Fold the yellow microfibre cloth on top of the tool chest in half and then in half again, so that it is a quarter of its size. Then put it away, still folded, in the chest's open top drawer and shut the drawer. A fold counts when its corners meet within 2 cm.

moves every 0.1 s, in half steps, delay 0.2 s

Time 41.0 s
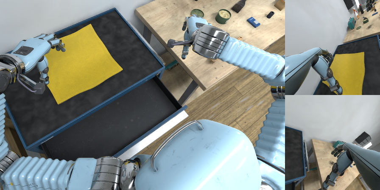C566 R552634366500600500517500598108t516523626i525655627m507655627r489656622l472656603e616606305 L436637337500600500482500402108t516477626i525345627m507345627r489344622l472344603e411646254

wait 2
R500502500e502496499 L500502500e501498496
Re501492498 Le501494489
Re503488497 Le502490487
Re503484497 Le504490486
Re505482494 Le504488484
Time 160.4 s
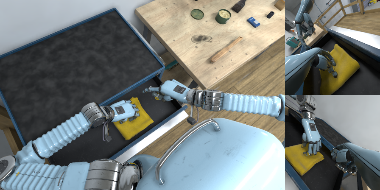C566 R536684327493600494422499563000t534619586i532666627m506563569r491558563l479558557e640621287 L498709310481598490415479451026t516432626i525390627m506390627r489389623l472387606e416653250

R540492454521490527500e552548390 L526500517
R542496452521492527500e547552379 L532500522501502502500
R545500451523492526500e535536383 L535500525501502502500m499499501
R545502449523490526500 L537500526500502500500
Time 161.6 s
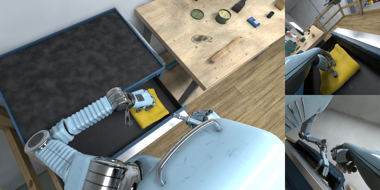C566 R559676298441575531432434532000t534619586i532666627m506563569r491558563l479558557e660631232 L518708324480598491413478455026t516432626i524390628m506390627r489389623l472387606e432667274

L516502512i501500500
L514502510
L511502507m500499500
L505502503
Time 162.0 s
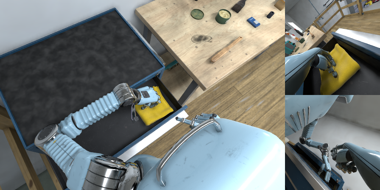C566 R562676296437571533435429528000t534619586i532666627m506563569r491558563l479558557e660632231 L523709328480598491413478456026t516432626i525390627m507390627r489389623l472387606e437670279

hold
hold
L503502503
L506500505
L506500505i499499500
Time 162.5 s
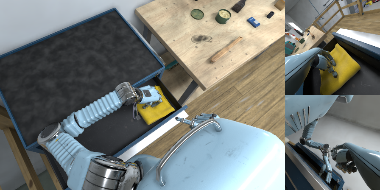C566 R561677296437571532435429528000t534619586i532666627m506563569r491558563l479558557e660632231 L525709329480598491413478456025t516432626i525391627m507390627r489389623l472387606e438670280

L505500503
L502498501502502499500
L501494502i500499500
L498488501500500500500
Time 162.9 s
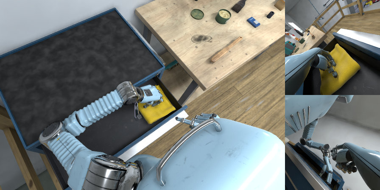C566 R561677296437571532435429528000t534619586i532666627m506563569r491558563l479558557e660632231 L526709329480598491413478456025t516432626i524390627m507390627r489389623l472387606e439671281

L500482500
L500474500
R499500498 L499468498i500501500m500501500
L494466495
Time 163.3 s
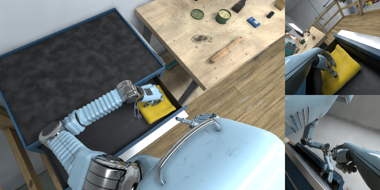C566 R562677296437571532435429529000t534619586i532666627m506563569r491558563l479558557e660632231 L526706330480598492413479457026t516432626i524390627m507389627r489389623l472387606e439670282

L489470491
L490482495
hold
L500500500
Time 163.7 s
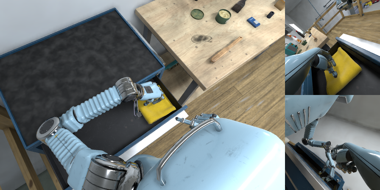C566 R561677296437571532435429529000t534619586i532666627m506563569r491558563l479558557e660632231 L525699329480598492413479457025t516432626i524390627m507390627r489389623l472387606e437667284

hold
hold
Rt500494509i499499500m500500505r500500501
Rt497470532i496495501m500509529r499501517l501498505
Rt490440541i494494500m500544555r498524550l502503536
